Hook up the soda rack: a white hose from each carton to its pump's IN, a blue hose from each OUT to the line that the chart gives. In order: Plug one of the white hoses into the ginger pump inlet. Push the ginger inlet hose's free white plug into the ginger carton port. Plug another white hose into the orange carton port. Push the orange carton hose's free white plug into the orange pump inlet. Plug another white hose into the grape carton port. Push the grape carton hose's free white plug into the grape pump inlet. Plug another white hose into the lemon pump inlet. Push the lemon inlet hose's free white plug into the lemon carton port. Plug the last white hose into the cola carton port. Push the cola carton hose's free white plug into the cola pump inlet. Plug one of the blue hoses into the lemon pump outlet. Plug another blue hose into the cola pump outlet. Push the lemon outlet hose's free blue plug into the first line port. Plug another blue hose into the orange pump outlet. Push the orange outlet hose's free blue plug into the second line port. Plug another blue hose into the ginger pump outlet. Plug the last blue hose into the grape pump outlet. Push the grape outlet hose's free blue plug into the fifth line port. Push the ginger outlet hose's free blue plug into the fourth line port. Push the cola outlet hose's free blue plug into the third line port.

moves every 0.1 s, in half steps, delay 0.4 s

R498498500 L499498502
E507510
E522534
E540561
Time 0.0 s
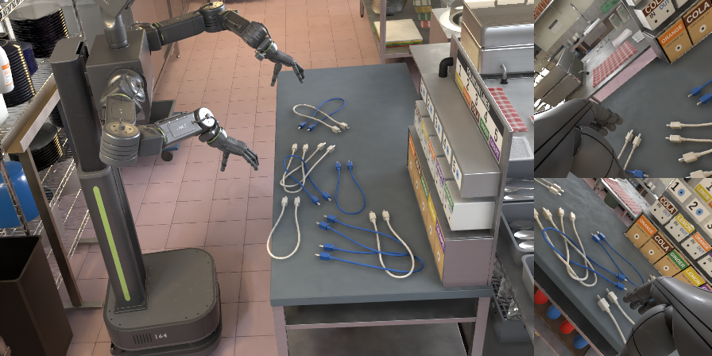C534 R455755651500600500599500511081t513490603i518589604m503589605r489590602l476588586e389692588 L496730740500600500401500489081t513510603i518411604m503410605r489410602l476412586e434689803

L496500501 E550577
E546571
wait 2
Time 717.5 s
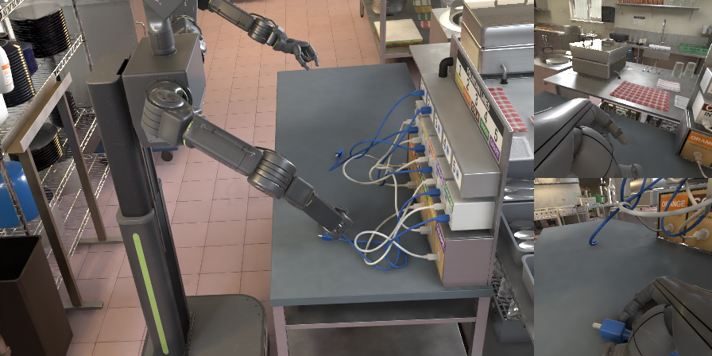C534 R518792623451570552573500569015t513520604i513559605m505537562r492534555l482533550e484705559 L517713731544571444422499438015t513480604i513441605m505464563r492466555l482467550e416653768

Rt499503500i500496500
Rt500504499i500495499
Rt502514495i503485495m500500498r500500498l500500499
Rt503524490i504477489m500500497l501500498
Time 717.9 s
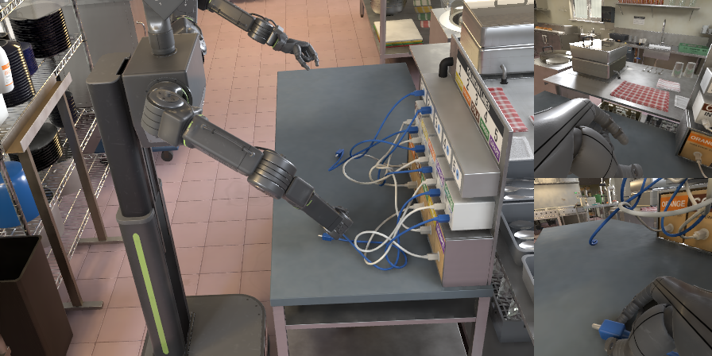C534 R518792623451570552573500569007t513525604i513554605m505537562r492534555l482533550e484705559 L517713731544571444422499438015t513480604i513441605m505464563r492466555l482467550e416653768

Rt503526488i505475487r500500497
Rt503526488i503474487m500500497l501500498
Rr500500498l500500498
Rm500500497r500500498l500500498
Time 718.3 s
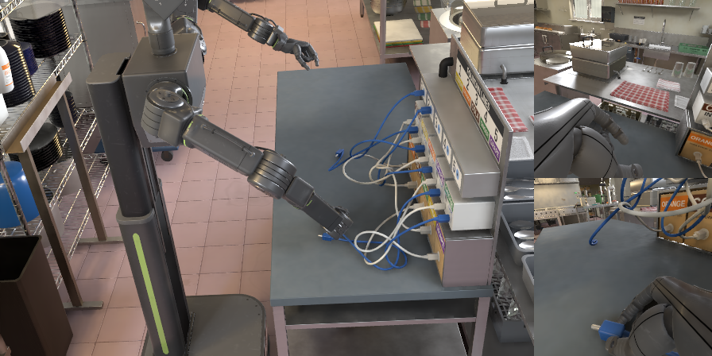C534 R518792623451570552573500569005t513527604i513552605m505537562r492534555l482533550e484705559 L517713731544571444422499438015t513480604i513441605m505464563r492466555l482467550e416653768

Ri504474487r500500498l500500498
hold
Rt504526488m500500498r500500498l500501498
R498496498
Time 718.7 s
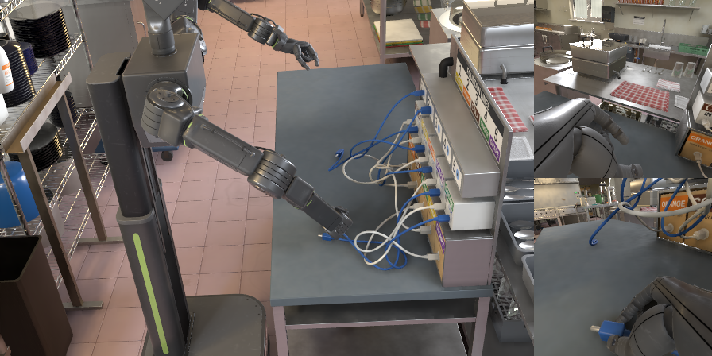C534 R518792623451570552573500569003t512528604i514551605m505537558r492534552l483533547e484705559 L517713731544571444422499438015t513480604i513441605m505464563r492466555l482467550e416653768

R497482494
R497462486m500501498r500501499l500501499e495476468
R494446479498508502500
R493438471498518504500
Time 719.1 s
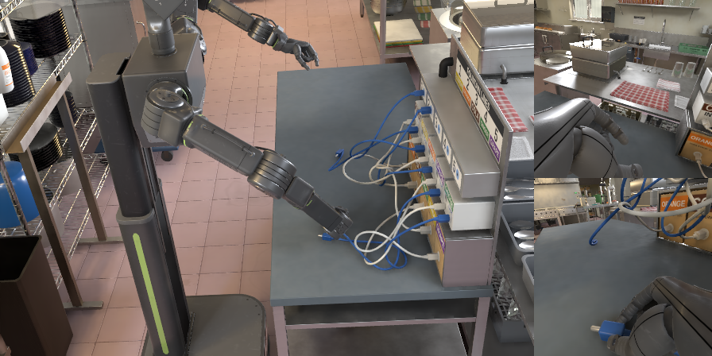C534 R518792623451570552573500569003t512528604i514551605m506537555r492534549l482533544e484705559 L517713731544571444422499438015t513480604i513441605m505464563r492466555l482467550e416653768

R492440467499528506500r499501499l500501499
R494448466499534508500
R498456466499538508500
R499462468497540510500
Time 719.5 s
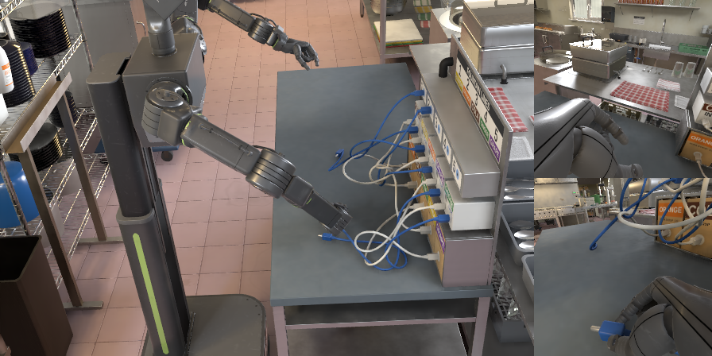C534 R517786621452570552574501567004t512528604i514551605m506538553r492534548l482535543e483702555 L517713731544571444422499438015t513480604i513441605m505464563r492466555l482467550e416653768

R497464468497542510500
R495464468497542510500
R493464469497542510500
R493464469497542510500
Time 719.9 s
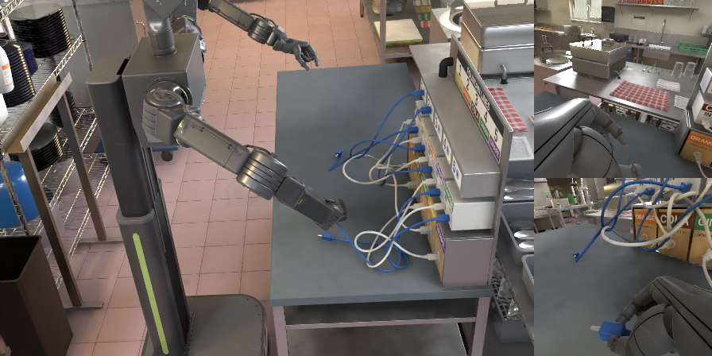C534 R517778617460569560585504552004t512528604i514551605m506538553r491535547l482535543e479694545 L517713731544571444422499438015t513480604i513441605m505464563r492466555l482467550e416653768

R493464469497542510500
R493464469497542510500
R494462466497542510500
R494462466499542510500
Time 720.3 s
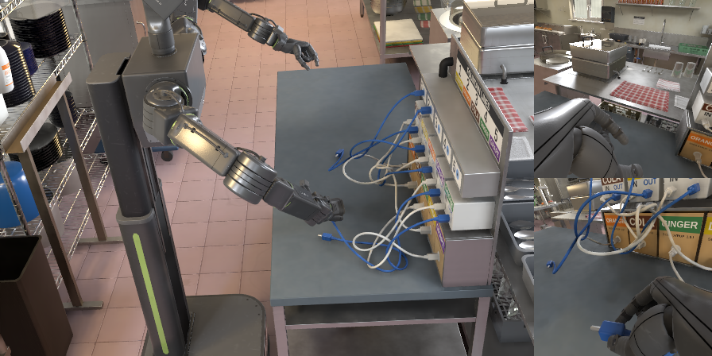C534 R517773612471569567595510531004t512528604i514551605m506538553r491535547l482535543e473691536 L517713731544571444422499438015t513480604i513441605m505464563r492466555l482467550e417653768

R498462462499542512500
R500462462501542512500
R508462459504540516500
R513460456508538517500
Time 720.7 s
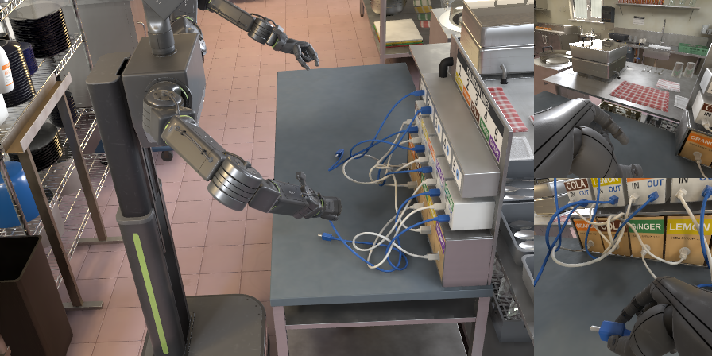C534 R517767607483569571598516508004t512528604i514551605m506538553r491535547l482535543e465689529 L517713730544571444422499438015t513480604i513441605m505464563r492466555l482467550e417653768

R518460458510538519500
R520462460512538519500
R522464459512538519500
R522464457512536519500
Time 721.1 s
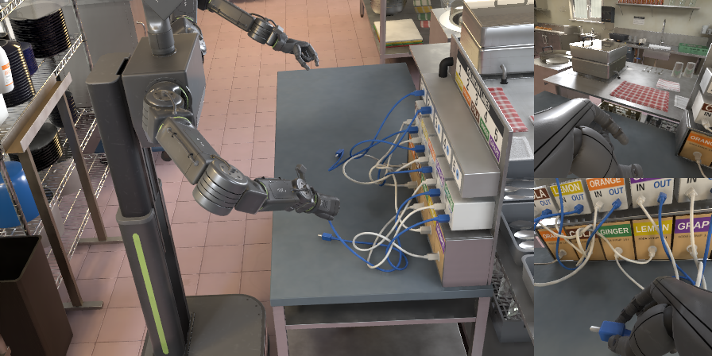C534 R518760600496567574595525483004t511528604i514551605m506538553r491535547l482535543e457686523 L517713730544571444422499438015t513480604i513441605m505464563r492466555l482467550e417653768

R519464456512536519500
R518462458512536521500
R518462458512538521500
R520460458512538521500
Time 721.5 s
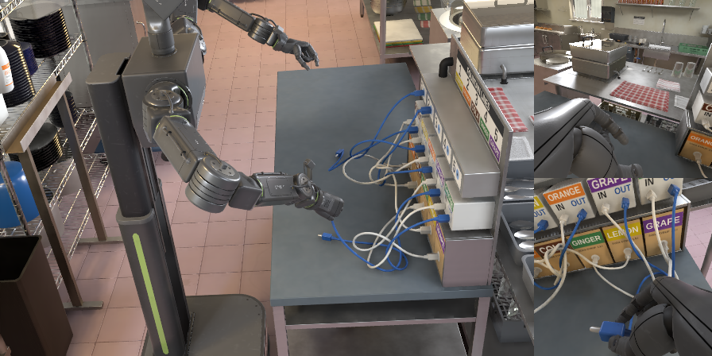C534 R521755595504562578588535468003t511528604i514551605m506538553r491535547l482535543e454683521 L517713730544571444422499438015t513480604i513441605m505464563r492466555l482467550e417653768

R520460458512538519500
R519460456512536519500t508526488r500501499
R520462458512536521500
R524462457512536521500
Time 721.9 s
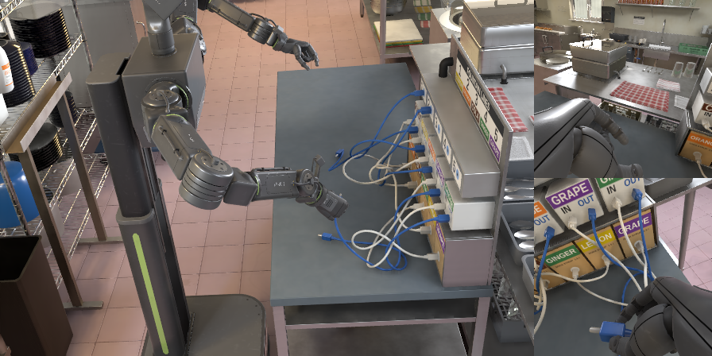C534 R525748587514557581574549453003t510529604i514551605m506538553r491535547l482535543e451679519 L517713730544571444422499438015t513480604i513441605m505464563r492466555l482467550e417653768

R526464459514536519500
R528464463516536518500
R533466466518536516500
R539466470522534514500
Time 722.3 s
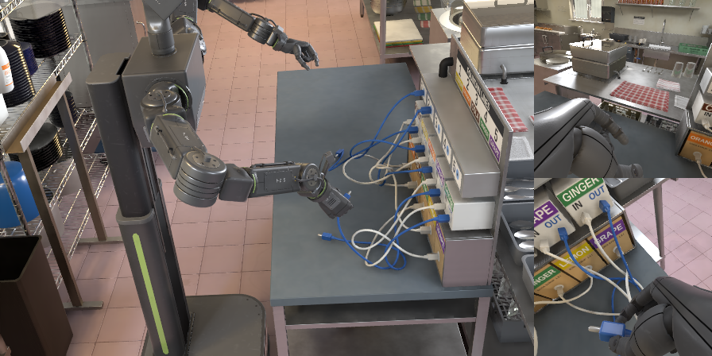C534 R529743581523554581559558444003t510528604i514551605m506538553r491536547l482535542e449677518 L517713730544571444422499438015t513480604i513441605m505464563r492466555l482467550e417653768

R545468473523534512500
R550472477527532509500
R554472480527532509500e525492511
R554474482529532507500
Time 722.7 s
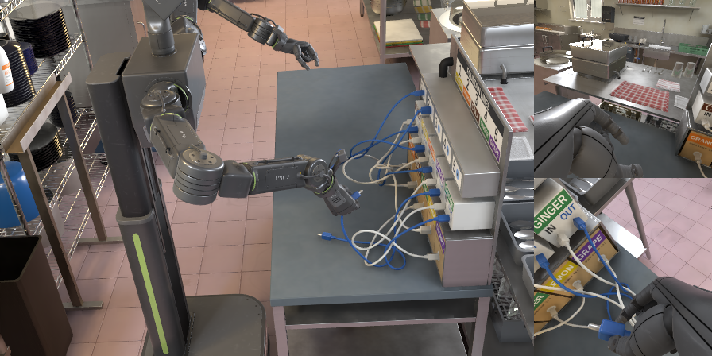C534 R534737575534550580541568440004t511528604i514551605m506538553r491536547l482535542e448675518 L517713730544571444422499438015t513480604i513441605m505464563r492466555l482467550e417653768

R555472486529532507500
R553472486529534507500
R555468488529534509500
R557466486529532509500
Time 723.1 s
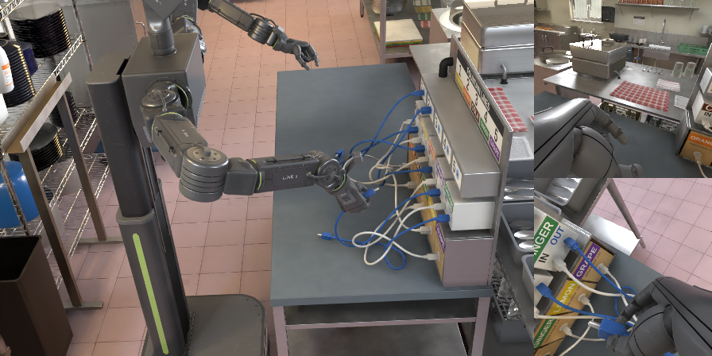C534 R544732571547539579525580446004t513528604i514551605m506538553r491536547l482535542e452674519 L517713730544571445422499438015t513480604i513441605m505464563r492466555l482467550e417652768

R555468486529532507500
R555472484529532507500
R552476482529532507500e532496519
R554476480527532507500
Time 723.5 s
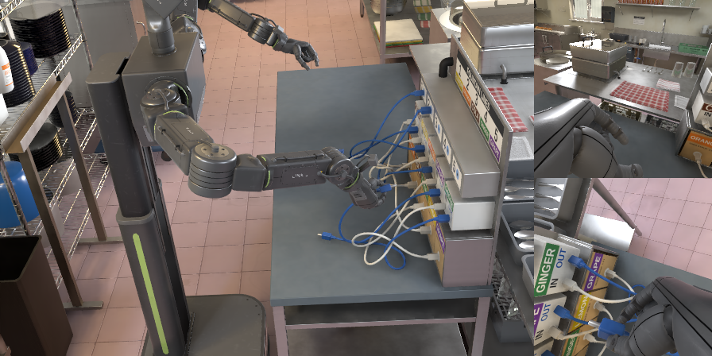C534 R552727569558530576513588454004t513528604i514551605m506538553r491536547l482535542e455674521 L517713730544571444422499438015t513480604i513441605m505464563r492466555l482467550e417653768

R565474483525528505500
R575474488521522506500
R582476491515516504500
R582480495
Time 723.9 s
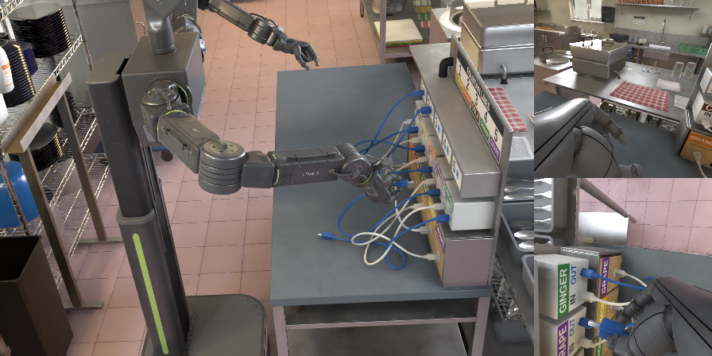C534 R562723567569522569503595468004t513528604i514551605m506538553r491536547l482535542e460674524 L517712730544571445422499438015t513480604i513441605m505464563r492466555l482467550e417652768

R570484497504506500500
R556486498
R532492499
R516494498
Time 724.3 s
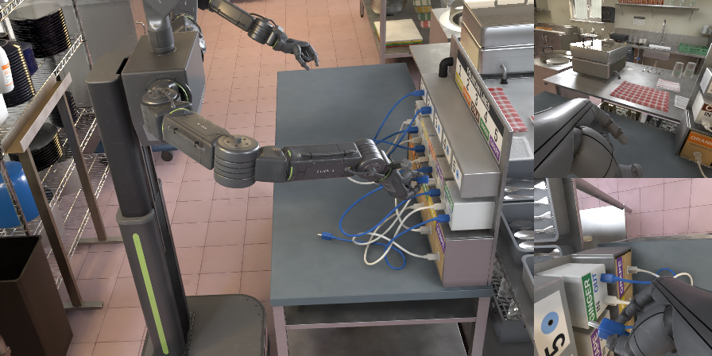C534 R574719564576517562496598478004t513528604i514551605m506538553r491536547l482535542e467675529 L517713730544571445422499438015t513480604i513441605m505464563r492466555l482467550e417652769

hold
hold
R498498500
hold
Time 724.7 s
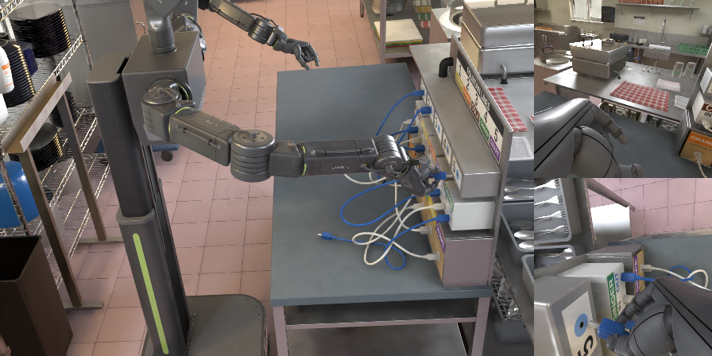C534 R583717564577516561496598480004t513528604i514551605m506538553r491536547l482535542e475676536 L518713730544571445422499438015t513480604i513441605m505464563r492466555l482467550e417652768

hold
Rt503527488
hold
hold
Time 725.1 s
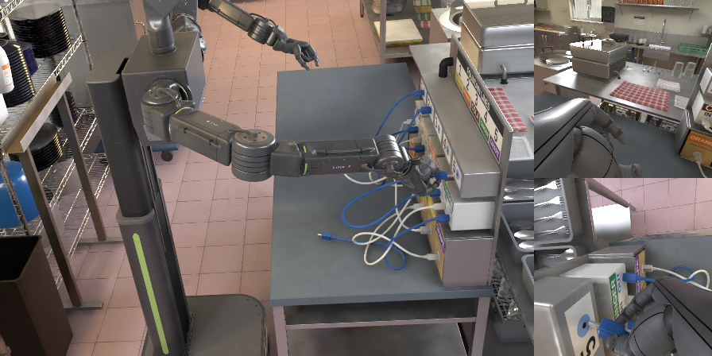C534 R584717564578516561496598480004t513528604i514551605m506538553r491536547l482535542e476676537 L517713730544571445422499438015t513480604i513441605m505464563r492466555l482467550e417652768

hold
hold
hold
hold
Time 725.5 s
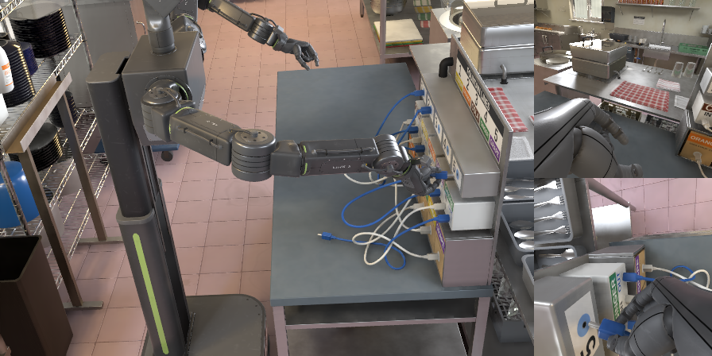C534 R584717564578516561496598479004t512528604i514551605m506538553r491536547l482535542e476676537 L517713730544571444422499438015t513480604i513441605m505464563r492466555l482467550e417652768

R500498500500494504500
R504498500501486506500
R506500499499480508500
R506500499499478510500
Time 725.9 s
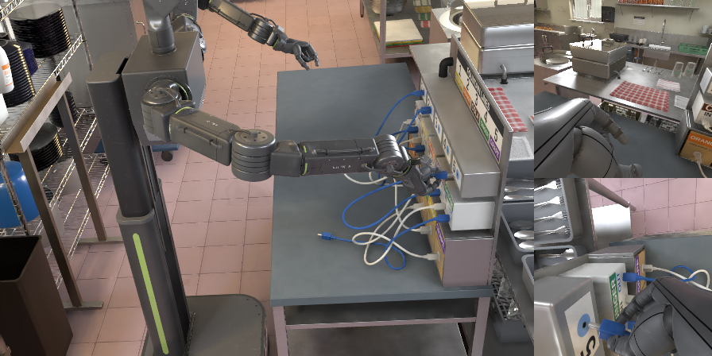C534 R584717564578516561496598479004t512528604i514551605m506538553r491536547l482535542e476676537 L517713730544571444422499438015t513480604i513441605m505464563r492466555l482467550e417652768

R506500499499478510500
R506500499501478510500
hold
hold
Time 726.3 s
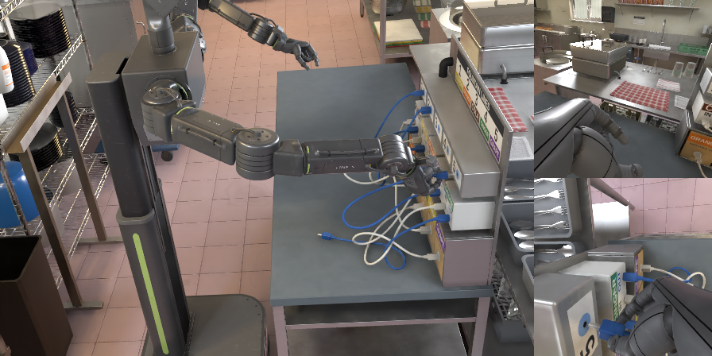C534 R585718564571519568494597479004t511528604i514551605m506538553r491536547l482535542e479678541 L517713730544571445422499438015t513480604i513441605m505464563r492466555l482467550e417652768

hold
hold
hold
hold
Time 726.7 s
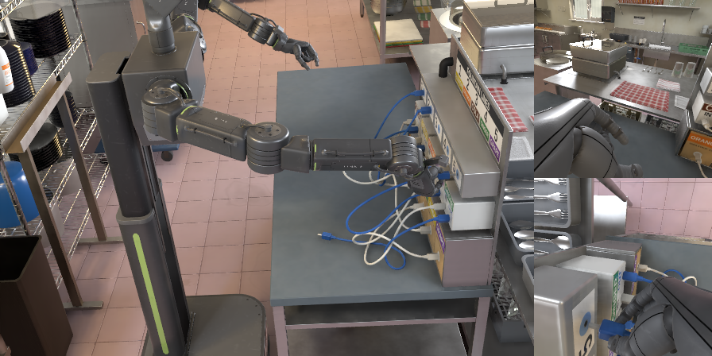C534 R585718564564522574492597478004t511528604i514551605m506538553r491536547l482535542e484678547 L518713730544571445422499438015t513480604i513441605m505464563r492466555l482467550e417652768

hold
R496498500
Rt507526488
hold
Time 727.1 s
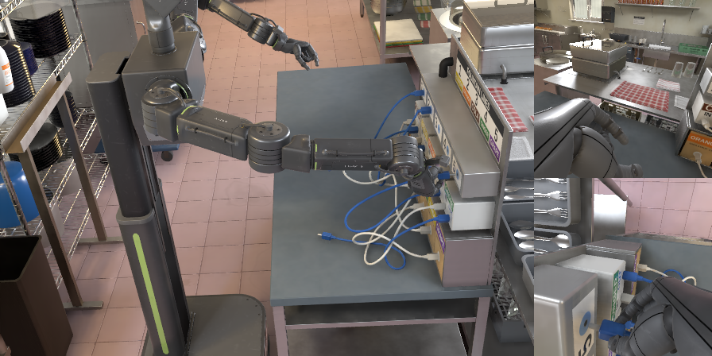C534 R585718564563522574492597478004t511528604i514551605m506538553r491536547l482535542e484679548 L517712730544571444422499438015t513480604i513441605m505464563r492466555l482467550e417652768

R496498498500498500500
hold
hold
hold
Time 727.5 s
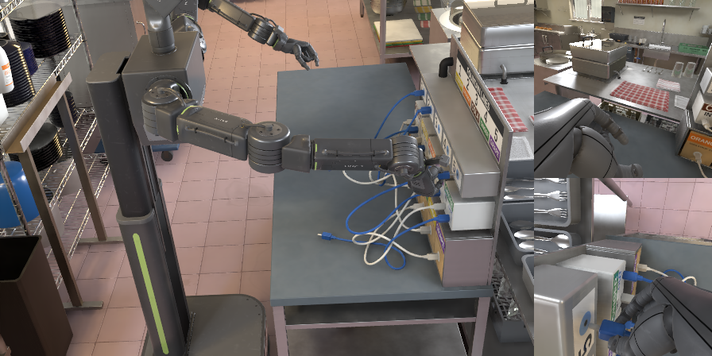C534 R585718564563522574492597478004t511528604i514551605m506538553r491536547l482535542e484678547 L517713730544571444422499438015t513480604i513441605m505464563r492466555l482467550e417652768

hold
R498500500
hold
R500500500
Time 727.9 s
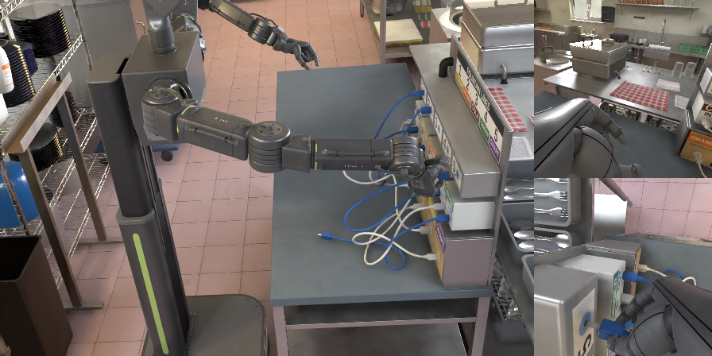C534 R585718564563522575492597478004t512528604i514551605m506538553r491536547l482535542e484679548 L517713730544571444422499438015t513480604i513441605m505464563r492466555l482467550e417652768

R500500500
R502500500
R502498500
R502498500
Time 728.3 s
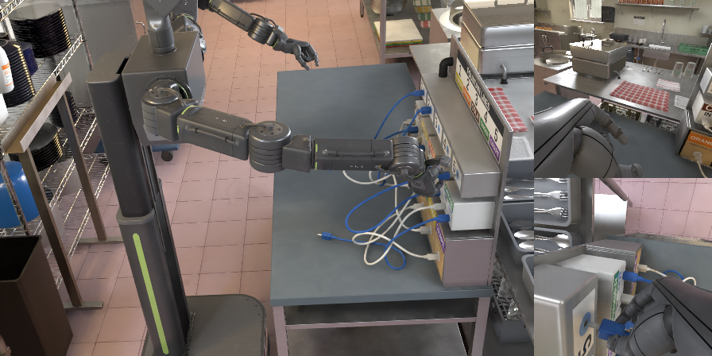C534 R586718564563522575492597478004t512528604i514551605m506538553r491536547l482535542e485679548 L517713730544571444422499438015t513480604i513441605m505464563r492466555l482467550e417652768

R502498500
R502498500
R502500500
R504500500
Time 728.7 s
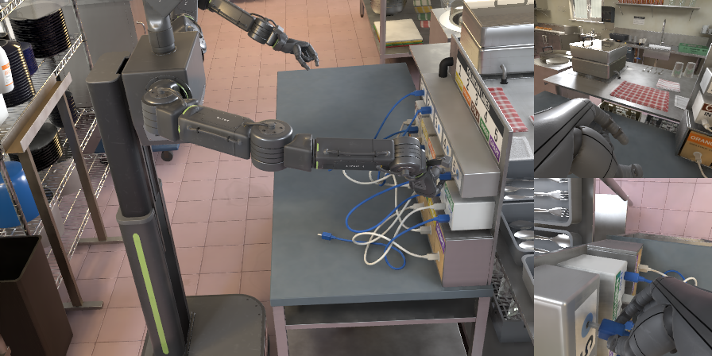C534 R586718564563522575492597478004t512528604i514551605m506538553r491536547l482535542e486679550 L517713730544571444422499438015t513480604i513441605m505464563r492466555l482467550e417652768

hold
R502500500
R496500498
hold
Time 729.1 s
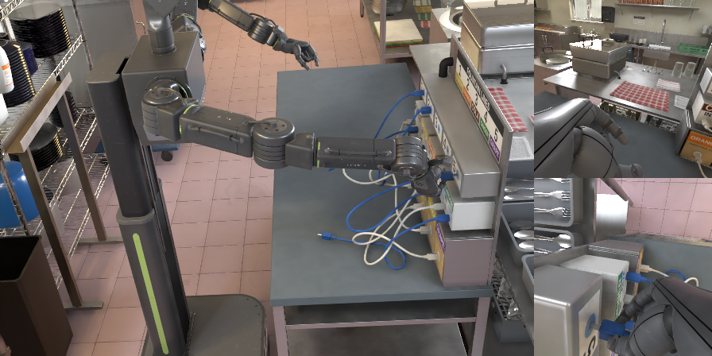C534 R587718564563522575492597478004t512528604i514551605m506538553r491536547l482535542e487679552 L517713730544571444422499438015t513480604i513441605m505464563r492466555l482467550e417652768

hold
hold
R496498500
hold
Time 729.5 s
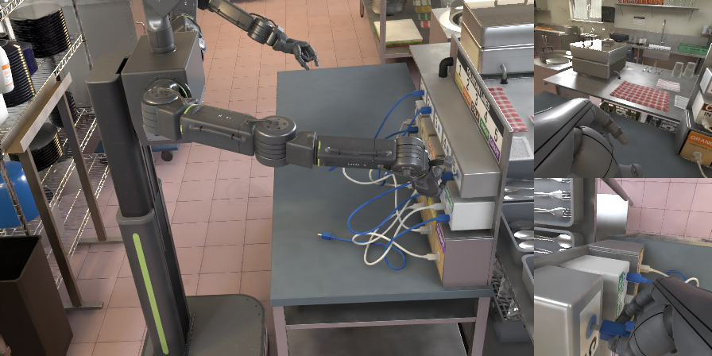C534 R587718564563522575492597478004t511528604i514551605m506538553r491536547l482535542e488679554 L517713731544571444422499438015t513480604i513441605m505464563r492466555l482467550e417652768

hold
hold
hold
hold
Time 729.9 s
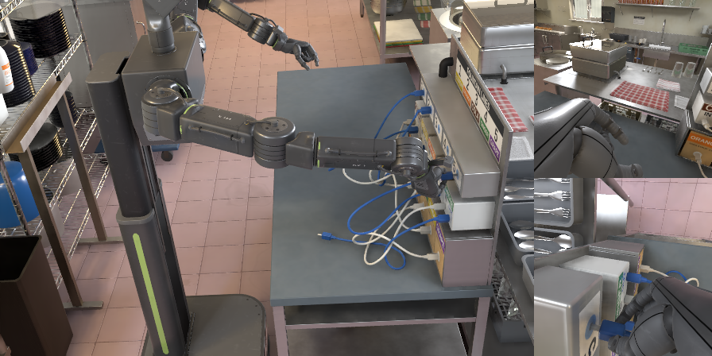C534 R587718564563522575492597478004t511528604i514551605m506538553r491536547l482535542e487679553 L517713730544571444422499438015t513480604i513441605m505464563r492466555l482467550e417652768

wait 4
R498498500
R500498498t507527488i504474488
hold
R500496498
hold
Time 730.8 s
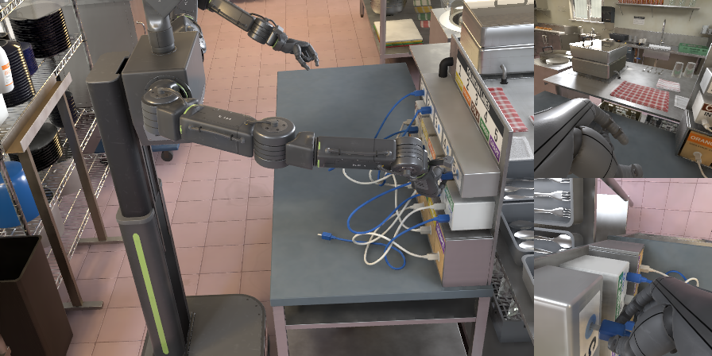C534 R587718564563522575492597478004t511528604i514551605m506538553r491536547l482535542e487679553 L517713730544571444422499438015t513480604i513441605m505464563r492466555l482467550e417652768

hold
R500498500
hold
hold
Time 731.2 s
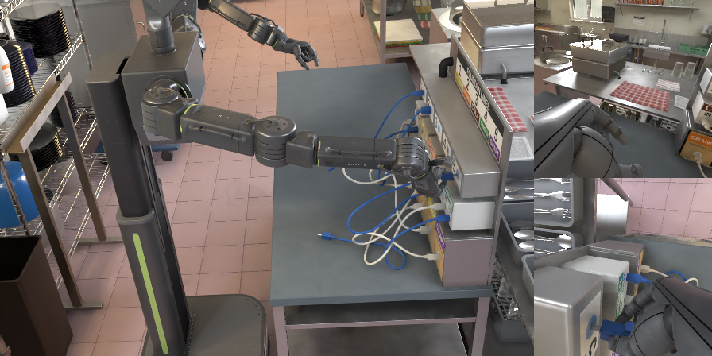C534 R587718564563522575492597478003t511529604i514552605m506538553r491536547l482535542e488679555 L517713730544571444422499438015t513480604i513441605m505464563r492466555l482467550e417652768

hold
R500498500500504498500t509526488i505473487
R500498500500508498500
R498498500500510498500
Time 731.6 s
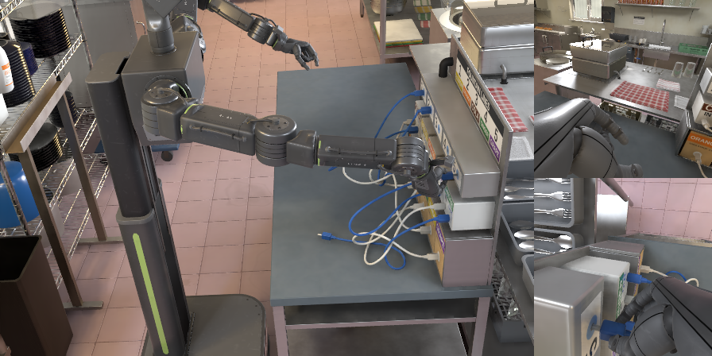C534 R588718564563522575492597478003t511529604i514552605m506538553r491536547l482535542e488679555 L517712730544571444422499438015t513480604i513441605m505464563r492466555l482467550e417652769

R498498500500512498500
R500498500500512498500
R500498500500512496500
R500498500500512496500
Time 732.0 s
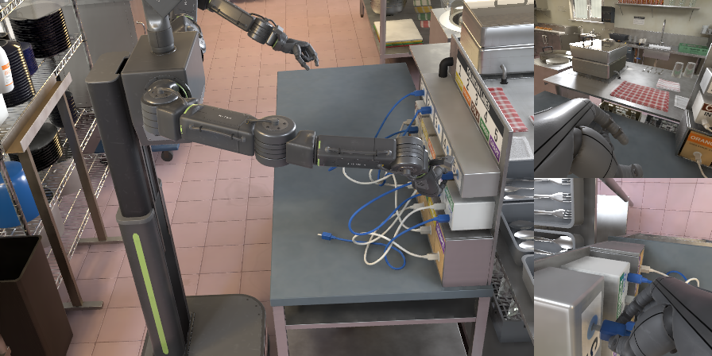C534 R588718564564522574492597478003t511529604i513552605m506538553r491536547l482535542e488679554 L517713731544571444422499438015t513480604i513441605m505464563r492466555l482467550e417652769

R500498500500512496500
R500498500500512498500
R500498500500512498500
R500498500500512498500
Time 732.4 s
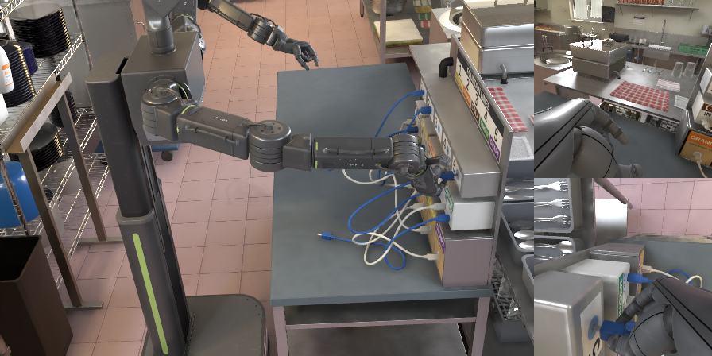C534 R588718564569521570491597478003t512529604i513552605m506538553r491536547l482535542e485679548 L517713730544571444422499438015t513480604i513441605m505464563r492466555l482467550e417652769

R500498500500510496500
R500498502500508498500
hold
R500500500
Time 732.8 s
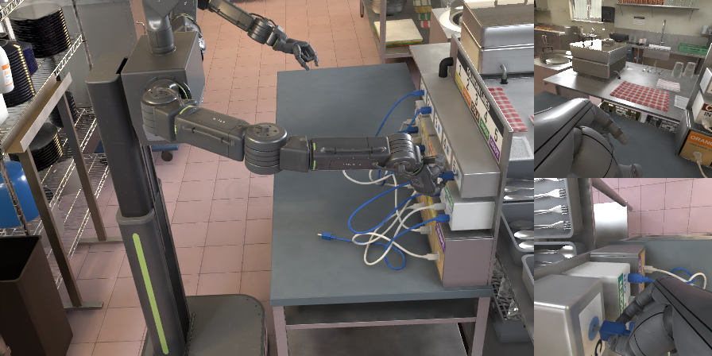C534 R588718564573521565491597479004t512529604i513552605m506538553r491536547l482535542e483678545 L517713730544571444422499438015t513480604i513441605m505464563r492466555l482467550e417652769

hold
hold
hold
Rt506526488
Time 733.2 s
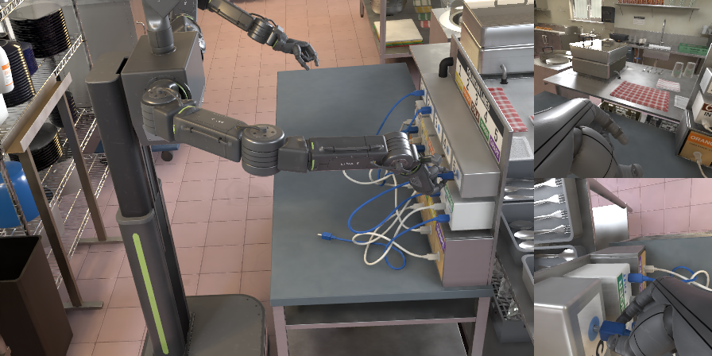C534 R588718564576520562491597479004t512529604i513552605m506538553r491536547l482535542e481678543 L517713730544571444422499438015t513480604i513441605m505464563r492466555l482467550e417652769

R502498498
R506498497
R508496499
R510496499
R510496499
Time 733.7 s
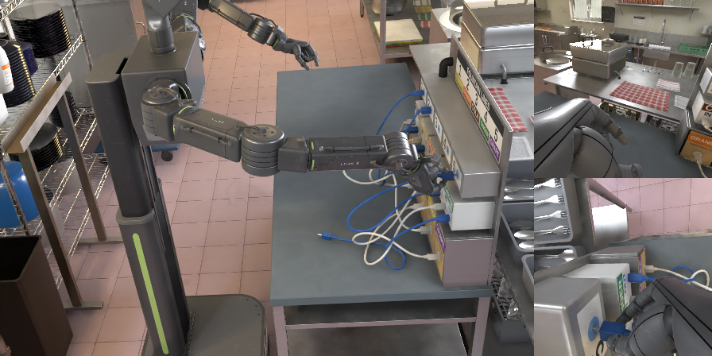C534 R588718564576520561491597479004t512529604i513552605m506538553r491536547l482535542e481678543 L517713730544571444422499438015t513480604i513441605m505464563r492466555l482467550e417652768

hold
R506498499
hold
hold
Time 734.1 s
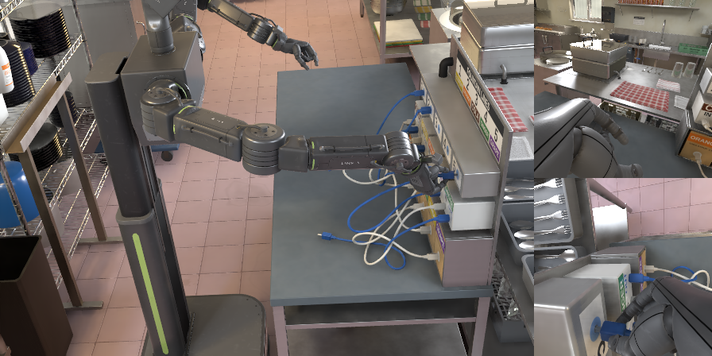C534 R588717564576520561491597479003t511529604i513552605m506538553r491536547l482535542e482678544 L517712730544571444422499438015t513480604i513441605m505464563r492466555l482467550e417652768

hold
hold
R508498499
R512496499
R514496499
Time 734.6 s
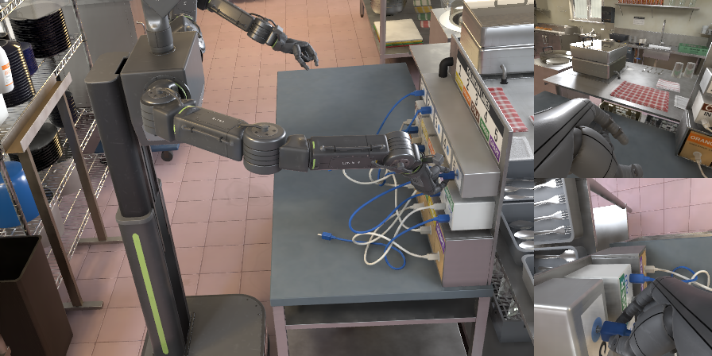C534 R589717564576520561491597479003t511529604i513552605m506538553r491536547l482535542e482678545 L517712730544571444422499438015t513480604i513441605m505464563r492466555l482467550e417652769

R516496500
R514496501
hold
hold
Rt506526488i506472486
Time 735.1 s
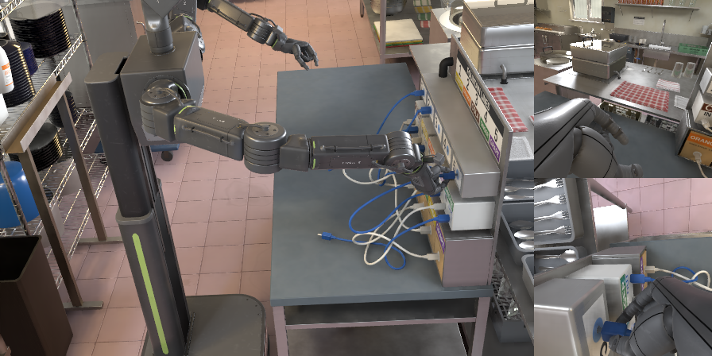C534 R589717563576520561491597479003t510529604i513552605m506538553r491536547l482535542e483678546 L517712730544571444422499438015t513480604i513441605m505464563r492466555l482467550e417653769

hold
hold
hold
hold
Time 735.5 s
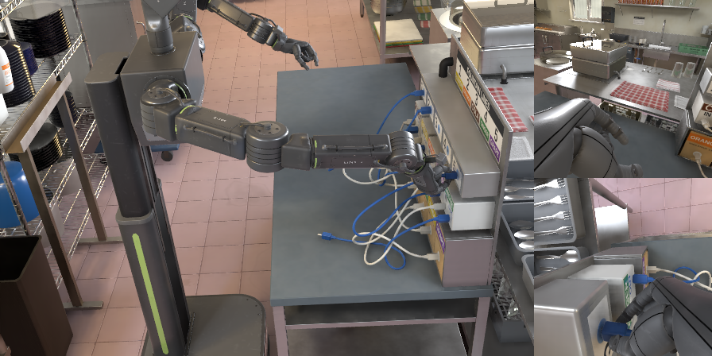C534 R590717563576521561491597479003t510529604i513552605m506538553r491536547l482535542e484678547 L517712730544571445422499438015t513480604i513441605m505464563r492466555l482467550e417652769

R500496502
R494496501
R490498501
R488498501
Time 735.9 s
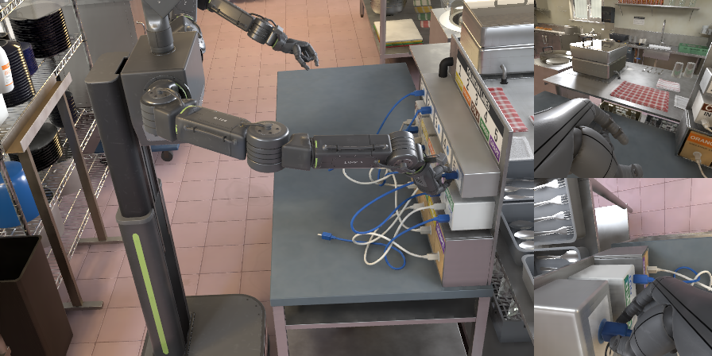C534 R590717563576520561491597479003t509529603i513552605m506538553r491536547l482535542e484678547 L517712730544571445422499438015t513480604i513441605m505464563r492466555l482467550e417652769

hold
hold
hold
hold
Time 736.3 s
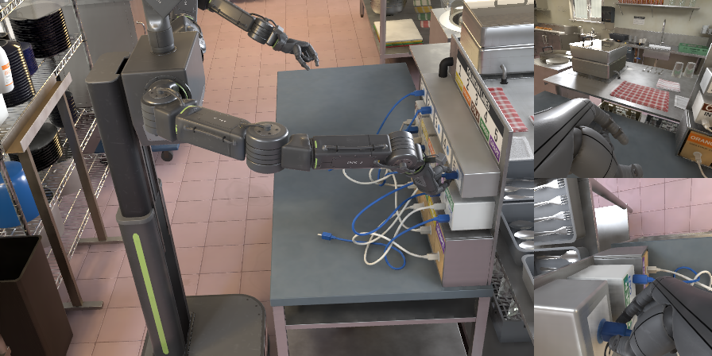C534 R590717563576520561491597479003t510529604i513552605m506538553r491536547l482535542e483678546 L518713730544571444422499438015t513480604i513441605m505464563r492466555l482467550e417652769

R494496501t503527488
Rt504527488
hold
hold
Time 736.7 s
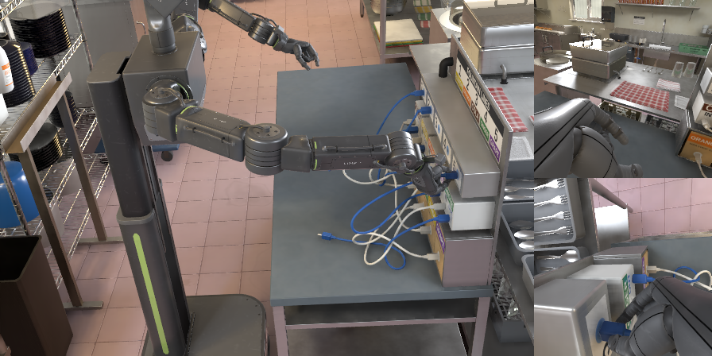C534 R590717564577520561491597479003t512529604i513552605m506538553r491536547l482535542e482678544 L518713730544571445422499438015t513480604i513441605m505464563r492466555l482467550e417652768

hold
R492498499t503521491i504477490m500500501r500500501l500500501
R490498499t502507497i502491496m500499504r500499505l501497503
Rt501494500i499504499m500500506r500497506l501498506
Rt500492501i498506500m500499507r500498506l501498506
Rt500492500i498507500m500500506
Rt500495500m500499503r500501503
